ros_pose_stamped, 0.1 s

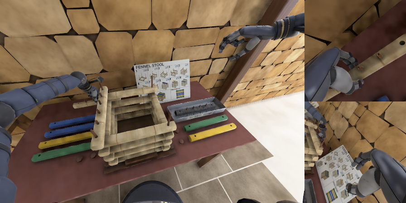R 590 -338 400, 22 40 -89, 42 78 45, 43, tips 15 18 124, 24 76 125, 7 76 125, -10 40 66, -21 39 59. L 651 377 59, -27 -7 -96, -93 -23 28, 29, tips 15 -25 124, 23 -69 126, 6 -69 125, -10 -42 57, -22 -42 51. Base. Head -1 45. Camera 132 -1 568, 71 -1 -71, -2 -100 0
right_pose: {position: {x: 0.5895, y: -0.3383, z: 0.4002}, orientation: {x: 0.238, y: 0.943, z: 0.226, w: 0.057}}
right_gripper: {position: 0.0434}
right_thumb: {thumb_x: 0.0151, thumb_y: 0.0177, thumb_z: 0.1243}
right_index: {index_x: 0.0241, index_y: 0.0764, index_z: 0.1254}
right_middle: {middle_x: 0.0068, middle_y: 0.0757, middle_z: 0.1253}
right_ring: {ring_x: -0.0098, ring_y: 0.0403, ring_z: 0.0656}
right_little: {little_x: -0.0212, little_y: 0.0386, little_z: 0.0593}
left_pose: {position: {x: 0.6511, y: 0.3775, z: 0.0589}, orientation: {x: 0.780, y: -0.610, z: -0.086, w: 0.110}}
left_gripper: {position: 0.0295}
left_thumb: {thumb_x: 0.0155, thumb_y: -0.0245, thumb_z: 0.1242}
left_index: {index_x: 0.0233, index_y: -0.0690, index_z: 0.1257}
left_middle: {middle_x: 0.0064, middle_y: -0.0690, middle_z: 0.1254}
left_ring: {ring_x: -0.0099, ring_y: -0.0418, ring_z: 0.0565}
left_little: {little_x: -0.0218, little_y: -0.0418, little_z: 0.0506}
base: {forward: 0.0000, left: 0.0000, turn_left: 0.000}
head: {pan: -0.016, tilt: 0.786}

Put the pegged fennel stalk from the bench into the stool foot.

right_pose: {position: {x: 0.5892, y: -0.3386, z: 0.4003}, orientation: {x: 0.238, y: 0.943, z: 0.226, w: 0.057}}
right_gripper: {position: 0.0435}
right_thumb: {thumb_x: 0.0153, thumb_y: 0.0180, thumb_z: 0.1243}
right_index: {index_x: 0.0241, index_y: 0.0765, index_z: 0.1253}
right_middle: {middle_x: 0.0068, middle_y: 0.0753, middle_z: 0.1252}
right_ring: {ring_x: -0.0099, ring_y: 0.0402, ring_z: 0.0655}
right_little: {little_x: -0.0208, little_y: 0.0387, little_z: 0.0588}
left_pose: {position: {x: 0.6513, y: 0.3775, z: 0.0907}, orientation: {x: 0.780, y: -0.610, z: -0.086, w: 0.110}}
left_gripper: {position: 0.0146}
left_thumb: {thumb_x: 0.0174, thumb_y: -0.0469, thumb_z: 0.1181}
left_index: {index_x: 0.0219, index_y: -0.0561, index_z: 0.1225}
left_middle: {middle_x: 0.0056, middle_y: -0.0581, middle_z: 0.1218}
left_ring: {ring_x: -0.0107, ring_y: -0.0425, ring_z: 0.0558}
left_little: {little_x: -0.0215, little_y: -0.0418, little_z: 0.0505}
base: {forward: 0.0003, left: 0.0000, turn_left: 0.000}
